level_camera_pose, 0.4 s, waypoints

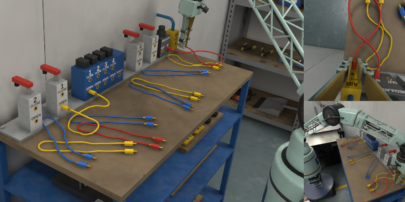R 229 763 2021, -8 100 5, -52 0 -85, 14. Base. Camera 823, 4 48 87, 100 -9 0
R557691755492600505448500415014 B500500500

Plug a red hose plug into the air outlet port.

R556691756492600505448500415000
